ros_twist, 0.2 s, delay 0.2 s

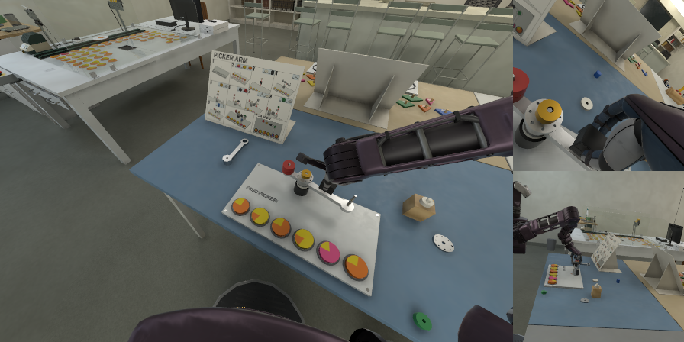R 437 -135 118, 0 0 -100, 88 -48 0, 22, tips 13 22 104, 20 56 105, 6 56 105, -8 36 47, -18 35 43. Base. Camera 126 12 512, 62 12 -78, 19 -98 0

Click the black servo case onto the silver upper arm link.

twist: {linear: {x: 0.002, y: -0.001, z: -0.023}, angular: {x: -0.04, y: -0.01, z: -0.04}}
gripper: {position: 0.008}
thumb: {thumb_x: 0.000, thumb_y: 0.000, thumb_z: 0.000}
index: {index_x: 0.000, index_y: 0.000, index_z: 0.000}
middle: {middle_x: 0.000, middle_y: 0.000, middle_z: 0.000}
ring: {ring_x: 0.000, ring_y: 0.000, ring_z: 0.000}
little: {little_x: 0.000, little_y: 0.000, little_z: 0.000}
cmd_vel: {linear: {x: 0.000, y: 0.000}, angular: {z: 0.00}}
